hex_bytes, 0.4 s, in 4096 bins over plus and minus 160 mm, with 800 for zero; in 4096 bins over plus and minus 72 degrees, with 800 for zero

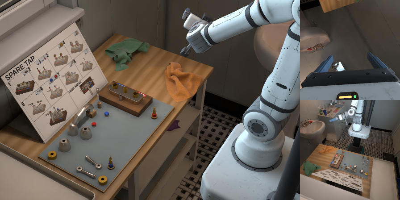R 193 789 1280, 13 30 95, -87 -42 25, 110. Base. Camera 1215, 1 67 74, 100 -1 0

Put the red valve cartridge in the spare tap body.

8C27E780E87786C97A6D6800800800
